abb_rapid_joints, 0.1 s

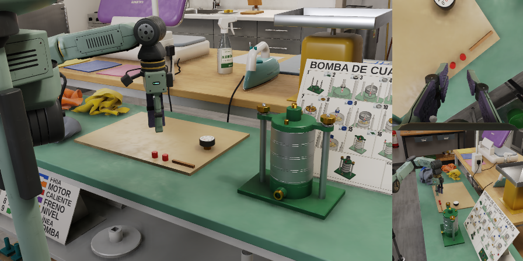R joints -63 97 72 127 74 100 155, 587 -7 115, 0 0 -100, -67 -75 0, 34. Torso joints 619. Base. Camera -210 -719 495, 75 55 -36, 58 -81 -4
MoveAbsJ [-63.4,96.7,72.2,127.5,73.6,99.7,155.3], vmax, fine, tool0;
g_MoveTo 34.4;
Set_torso [619.2];
Set_base [0.0,0.0,0.0];

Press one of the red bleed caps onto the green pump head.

MoveAbsJ [-66.9,94.1,75.6,129.4,77.5,98.3,155.4], vmax, fine, tool0;
